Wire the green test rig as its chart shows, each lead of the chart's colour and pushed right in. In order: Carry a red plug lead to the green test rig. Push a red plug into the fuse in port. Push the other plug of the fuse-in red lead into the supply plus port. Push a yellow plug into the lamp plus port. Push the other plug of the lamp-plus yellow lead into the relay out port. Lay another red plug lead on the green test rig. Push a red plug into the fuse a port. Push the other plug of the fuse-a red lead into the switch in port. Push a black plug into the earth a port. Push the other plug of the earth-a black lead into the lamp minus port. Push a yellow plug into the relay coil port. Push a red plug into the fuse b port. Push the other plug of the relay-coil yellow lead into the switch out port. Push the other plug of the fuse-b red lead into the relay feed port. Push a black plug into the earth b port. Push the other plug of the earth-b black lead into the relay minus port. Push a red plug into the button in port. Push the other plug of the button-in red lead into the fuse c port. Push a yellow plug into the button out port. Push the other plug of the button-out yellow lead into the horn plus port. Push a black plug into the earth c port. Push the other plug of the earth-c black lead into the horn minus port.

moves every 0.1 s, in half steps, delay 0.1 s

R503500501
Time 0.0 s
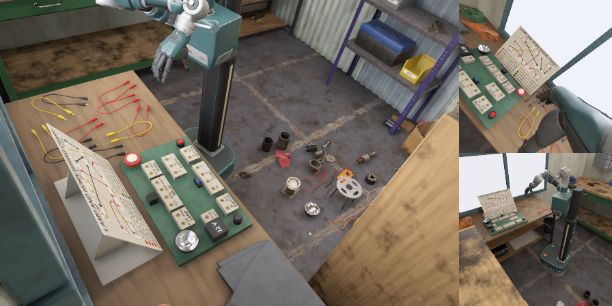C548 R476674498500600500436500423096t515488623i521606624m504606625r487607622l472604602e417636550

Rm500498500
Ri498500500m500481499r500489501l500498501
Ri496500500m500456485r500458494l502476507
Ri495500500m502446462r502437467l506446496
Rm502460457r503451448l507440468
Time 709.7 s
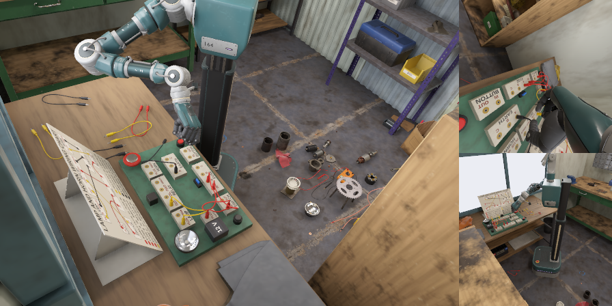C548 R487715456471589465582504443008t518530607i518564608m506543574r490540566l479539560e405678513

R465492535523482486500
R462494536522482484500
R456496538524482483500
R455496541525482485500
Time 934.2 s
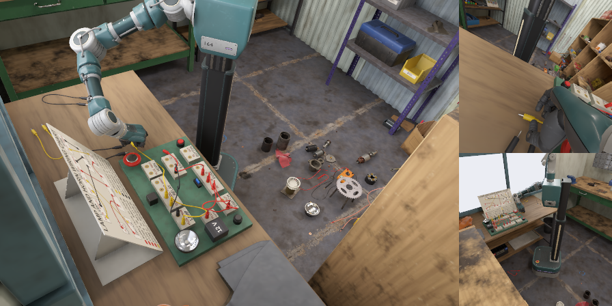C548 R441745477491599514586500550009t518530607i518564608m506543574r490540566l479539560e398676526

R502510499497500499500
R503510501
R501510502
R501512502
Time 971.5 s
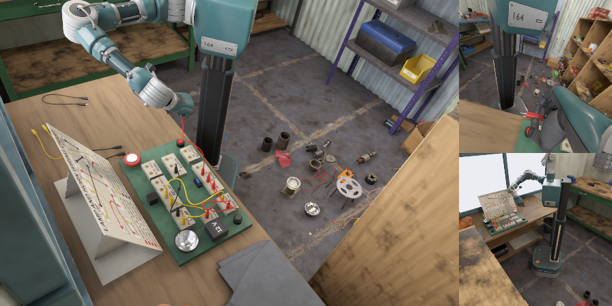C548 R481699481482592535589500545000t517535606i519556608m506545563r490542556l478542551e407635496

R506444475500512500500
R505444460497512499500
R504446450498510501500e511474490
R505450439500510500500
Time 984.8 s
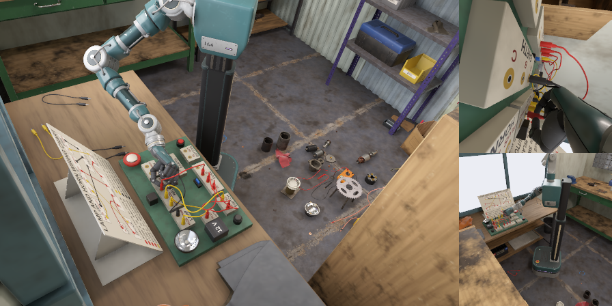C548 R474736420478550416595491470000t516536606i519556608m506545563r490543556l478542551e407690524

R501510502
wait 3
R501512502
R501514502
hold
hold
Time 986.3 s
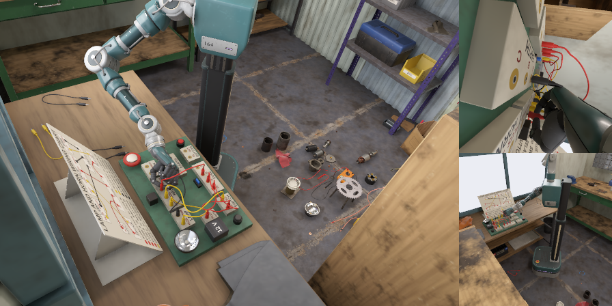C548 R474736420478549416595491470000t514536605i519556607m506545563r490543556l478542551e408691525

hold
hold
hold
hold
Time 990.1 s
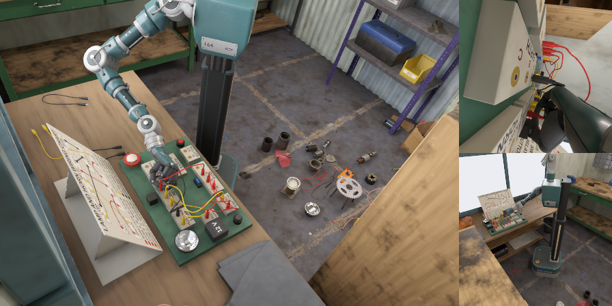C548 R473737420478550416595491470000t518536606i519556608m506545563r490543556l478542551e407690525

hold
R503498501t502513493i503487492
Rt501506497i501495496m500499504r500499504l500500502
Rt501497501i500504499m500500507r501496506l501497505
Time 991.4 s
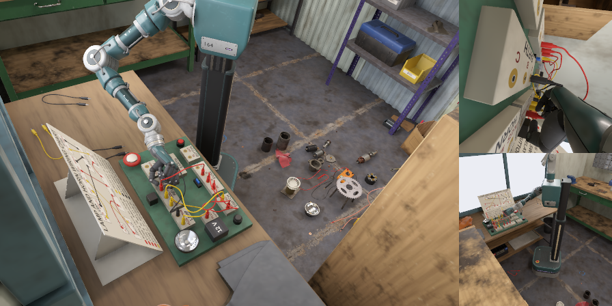C548 R473735421478550416595491470008t518530607i518564608m506543574r490541565l478539559e407690526

R506472517508496506500
R505468513510494505500
R505470515510494505500
R504466511510494505500
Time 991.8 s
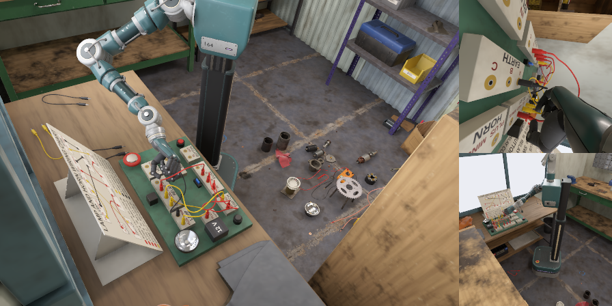C548 R474730424479554418596495472008t518530607i518564608m506543574r490541566l478539560e403683523

R503466509510496505500
R500476506506498504500
hold
hold
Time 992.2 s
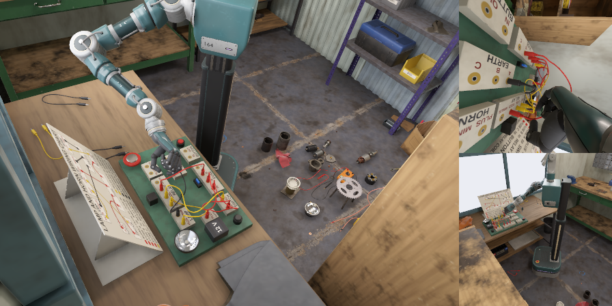C548 R474725426479557420597500475008t518530607i518564608m506543574r490541566l478539560e400675520

hold
R500492506506502498500
R498482513509506497500
R494470525516512492500
R491464535522516490500
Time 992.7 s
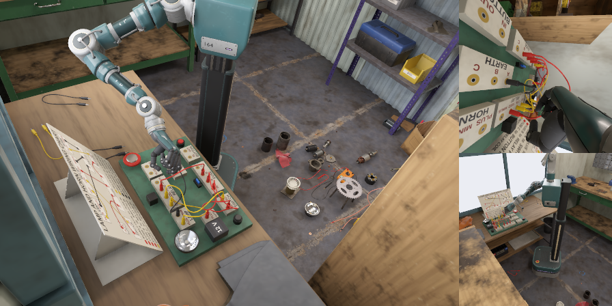C548 R474723427479560423596499473008t518530607i518564608m506543574r490541566l478539560e399672519

R486458541526518489500
R485458543528520488500
R483462544530520488500
R482466540530520488500
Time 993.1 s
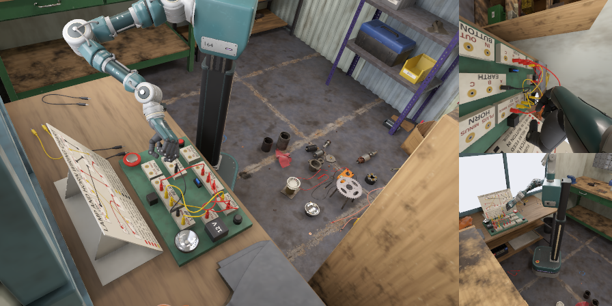C548 R471716435475574437592498461008t518530607i518564608m506543574r490541566l478539560e395665521

R477472537530522488500
R472478535529522486500
R469486532526522485500
R465492529523522482500
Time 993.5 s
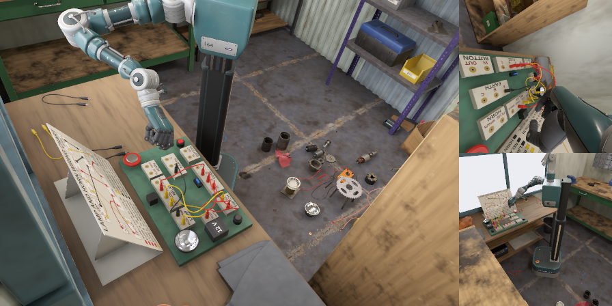C548 R466711444475587458585499447008t518530607i518564608m506543574r490541566l478539560e392658525

R465498529521524480500e484476539
R461500528520524478500
R459504529518524477500
R456504526518526477500
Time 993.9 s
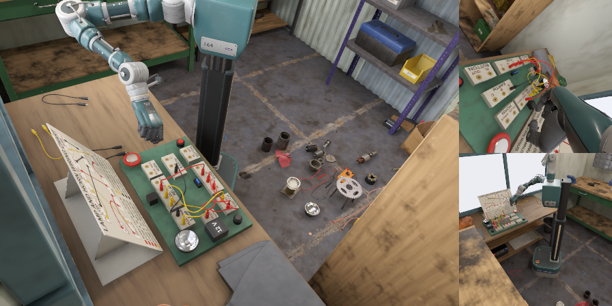C548 R457711451484596478573496432008t518530607i518564608m506543574r490541566l478539560e388652536

R456508526518526477500
R458510525518524477500
R459512529518524477500
R459514529518526479500
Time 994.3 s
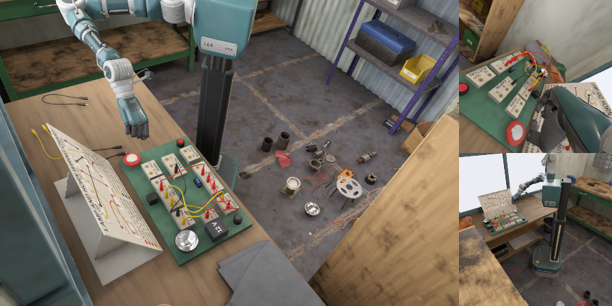C548 R448713457498600491559494420008t518530607i518564608m506543574r490541566l478539560e386649546

R458516527518526479500
R460520524518524477500
R460522524516524478500
R460522526516526478500
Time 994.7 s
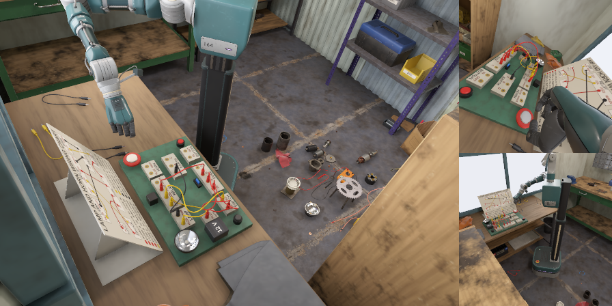C548 R441716462512599502545496411008t518530607i518564608m506543574r490541566l478539560e386648552

R463526527514526478500
R462530526511526477500
R460540526507528477500
R458550527504528475500
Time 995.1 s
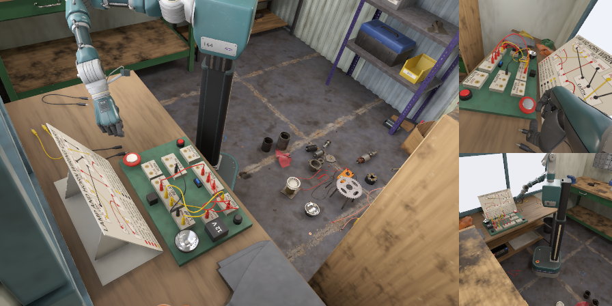C548 R433721467528596508527499404008t518530607i518564608m506543574r490541566l478539560e386646559

R464560525504528475500
R470564519503528478500
R486568513504520486500
R498568507502510493500
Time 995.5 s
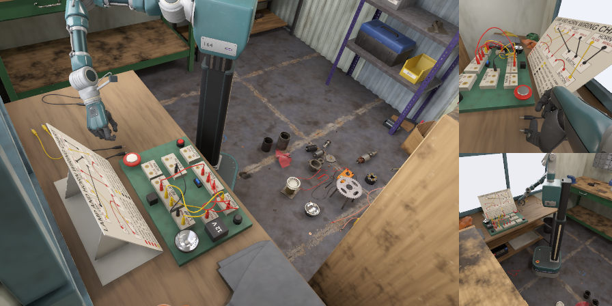C548 R426733472546589503508499400008t518530607i518564608m506543574r490541566l478539560e386646561

R505556502
R504540501500502500500
R503518501
R503506501
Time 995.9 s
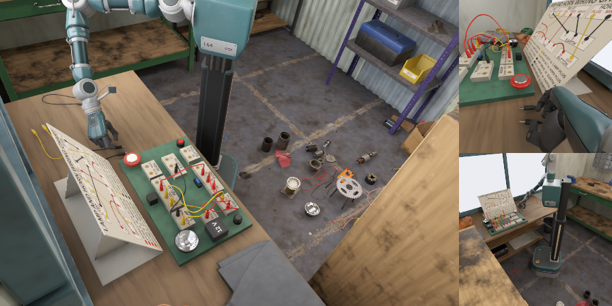C548 R425745473549587502503500400008t518530607i518564608m506543574r490541566l478539560e386651558

hold
R504498501
hold
hold
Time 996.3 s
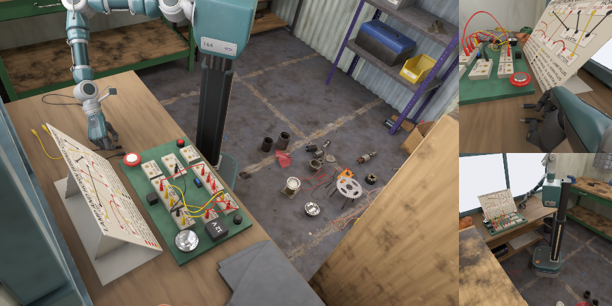C548 R425746473549587501502500400008t518530607i518564608m506543574r490541566l478539560e386652557

hold
hold
R504496501
hold
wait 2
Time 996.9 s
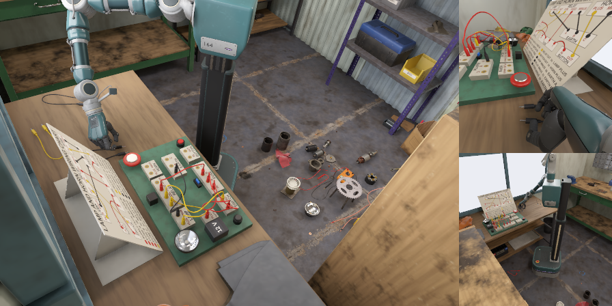C548 R425745473549587501503500400008t518530607i518564608m506543574r490541566l478539560e386652557

R504500499
R504504501499500503500
R504508501
R505510502501502502500
R505508502501502502500
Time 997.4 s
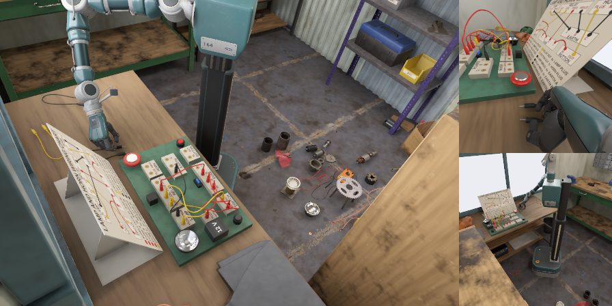C548 R425747473548588501502500400008t518530607i518564608m506543574r490541566l478539560e386652557

R505508502499502503500
R505510502
R504510501
R504510501
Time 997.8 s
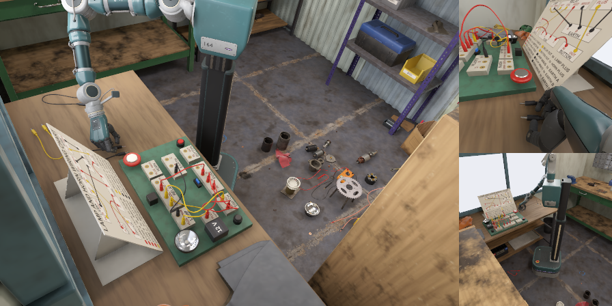C548 R426749473547588500501500400008t518530607i518564608m506543574r490541566l478539560e386653557

R503510501
R502508499
hold
hold
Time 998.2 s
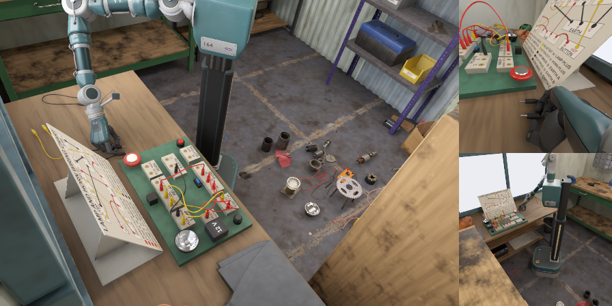C548 R426751473547588500501500400008t518530607i518564608m506543574r490541566l478539560e387655556

R504498501
R504500501
R504502499
hold
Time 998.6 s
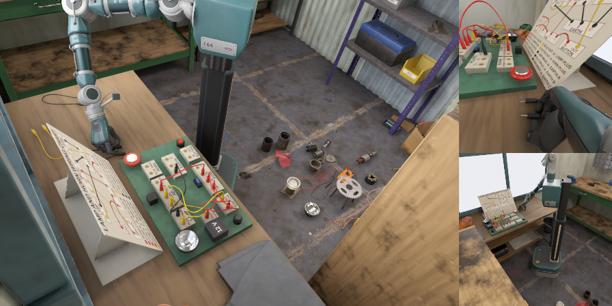C548 R426752473547588500501500400008t518530606i518564608m506543574r490541566l478539560e387655556

R504498501
hold
hold
Rt499500500
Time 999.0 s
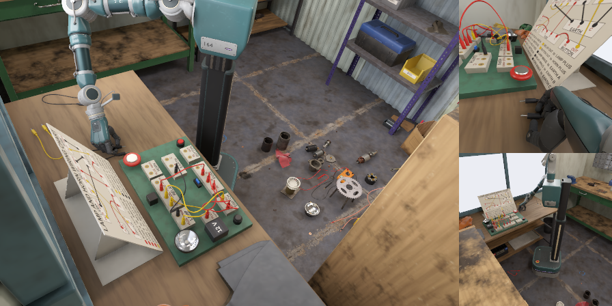C548 R426752473547588500501500400008t518530606i518564608m506543574r490541566l478539560e387655556

hold
hold
R502498499
Rt499502500i500498500
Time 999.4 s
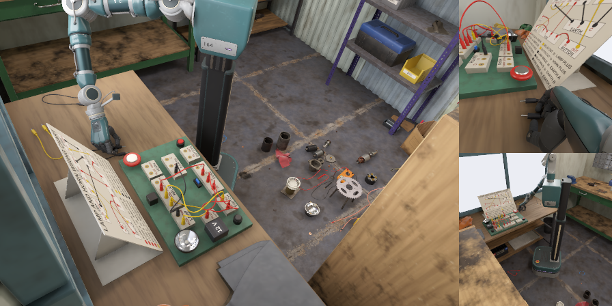C548 R426752473547588500501500400008t518530606i518564608m506543574r490541566l478539560e387655556

Rt500505500i500495500
hold
Ri500495500
Ri501495500
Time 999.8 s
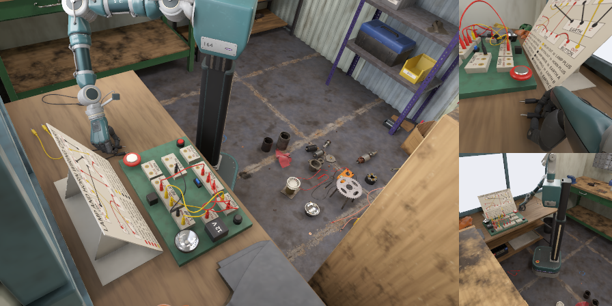C548 R426752473547588500501500400002t518534606i518559608m506543574r490541566l478539560e387655556

Rt500499499i500498499
R504500501t500503497i501496497m500500497r500500497l501500498
Rt501504497i501496497
Rt500502499i500499499m500500497r500500497l501500497
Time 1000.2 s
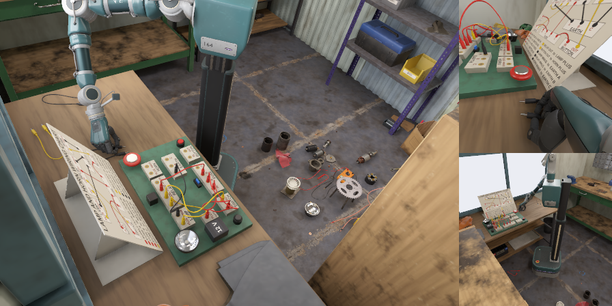C548 R426752473547588500501500400001t518534605i519557607m507543573r490541564l479539559e387655556

R504498499t500503499i500497499m500500497r500500497
R506500498m500500497l500500498
Rm500500497r500500497l500500498
Rt500504499m500500497l500500498
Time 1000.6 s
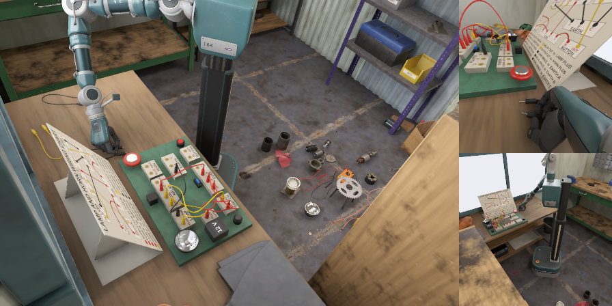C548 R426752473547588500501500400001t518535605i519557607m507543569r490540561l479539556e387655556

R504500501i501496499m500500497r500501497l500501498
Rt500505498i501495498m500500497l500501498
Rt500506498i501494498r500501498l500501498
Rt500507497i501494497m500501498r500501498l500501498
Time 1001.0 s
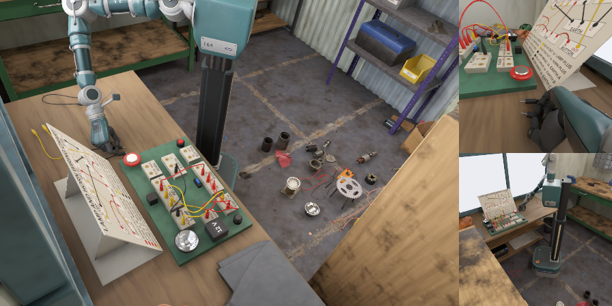C548 R426752473547588500501500400000t518535606i519557607m507543565r490541558l479540553e387655556

Rt500508497i501493497
Rr499501499l500501499
Rt500509496m500501499r499501499
Ri501493497
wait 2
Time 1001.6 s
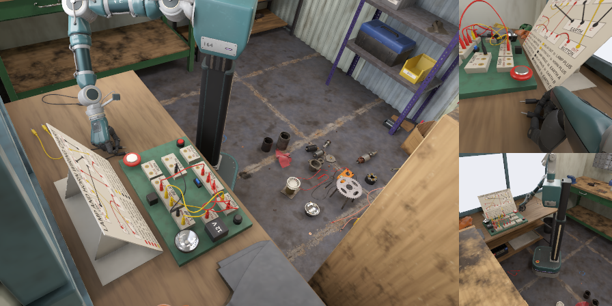C548 R426752473547588500501500400001t518535606i519556607m507545563r490543556l478542551e387655556

R504490501
R504480501
R504464501500498500500t501507497i501494497
R503452503502496499500t501504498i501496498
R504442505501490496500i501497499
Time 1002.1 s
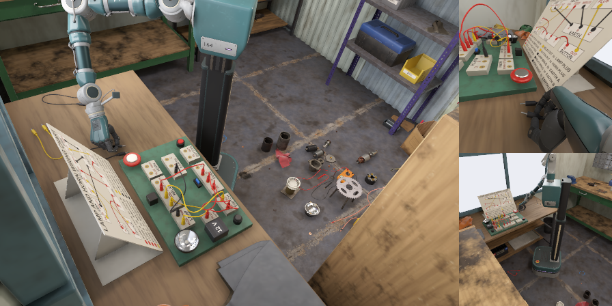C548 R426748473547588501502500400001t518535606i519557608m507545563r490543556l478542551e386653557

R505438509501484491500m500500501r500500501
R507438514501480489500t500504498l500500501
R506440517501480491500i500496498
R508442518503480490500t500505497i500495497
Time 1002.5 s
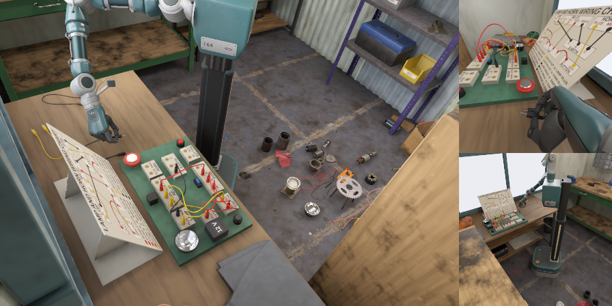C548 R427736475551586506511500401001t518535606i519557608m507545563r490543557l478542551e386648561

R512442517503480490500t500504498i500496498r500500499l501500499
R514442516503476490500l501500500
R518442515503474490500
R518444517504474492500
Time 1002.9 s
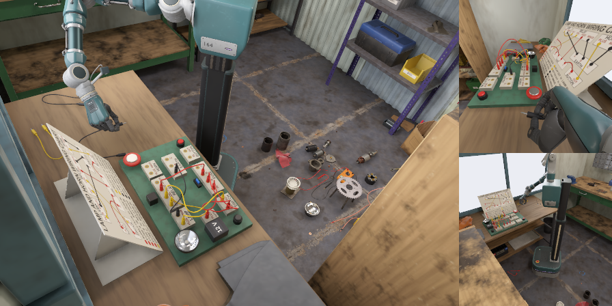C548 R429725479555582515526501403001t518535606i518557608m507545564r490542556l478542551e386644564

R517446519504474492500
R516448522506474492500r500500501
R516448522506474492500
R520448523506474492500t500505498i501495498r500501500
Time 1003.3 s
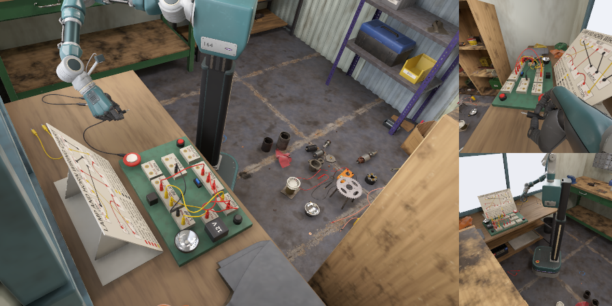C548 R432712483555578529546501411001t518535606i518557608m507545564r490542557l478542552e386643564

R523446524504474492500t500506497i501494497l500500499
R522444522504474492500t501503498i501496498m500500499
R522444522504472492500t501504498r500500499
R522444520506472492500t500505497i501495497
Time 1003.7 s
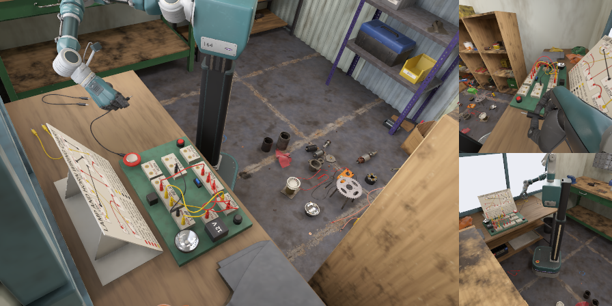C548 R435702488553575540559501419001t518535606i519557608m507545563r490543557l478542551e386643564

R518444517504472494500t500507497i501494497
R518444517503474497500
R522442516504474499500t501508496i502493496
R522442516504472499500i502492496
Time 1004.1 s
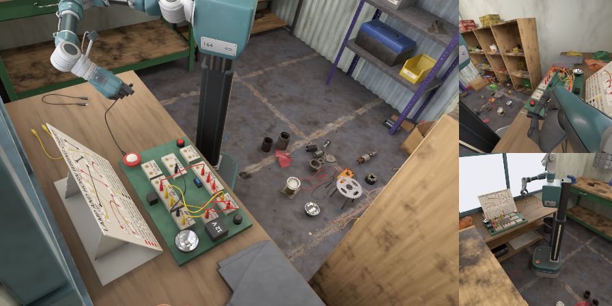C548 R439689492546572553575500434001t518535606i519556608m507545563r490543556l478542551e386644560

R523442513503472497500t501509496
R521444512503472497500
R521444512504472499500e498502465
R523444513504472499500
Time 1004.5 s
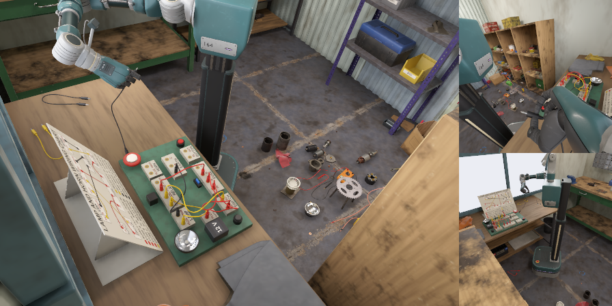C548 R443678495535570562587500450000t519535606i520556608m507545563r490543556l478542551e385645553

R526444514504472499500
R523448513504474499500t500508497i500492496
R518450511504476499500t500507497i500493496
R514462510502482499500t500506497i500494497
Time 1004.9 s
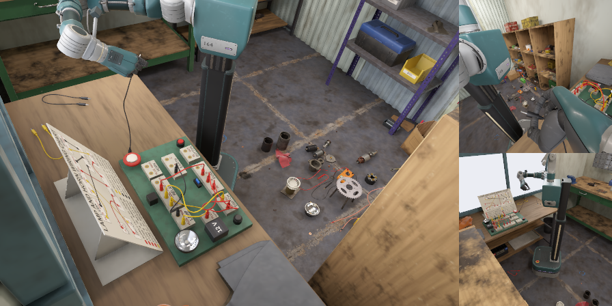C548 R446668498524568569594501466000t518535606i520556608m507545563r490543556l478542551e386646547

R511472509501488497500t500504498i500496498
R506486506m500500501
R503494503502498499500r500500501l501500501
hold
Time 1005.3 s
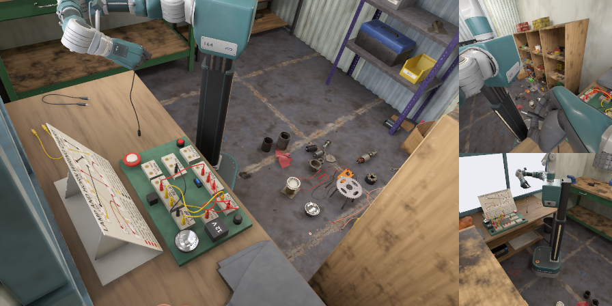C548 R448662499519567571597500475001t518535606i518556608m507545563r490543556l478542551e386646542

hold
hold
hold
hold
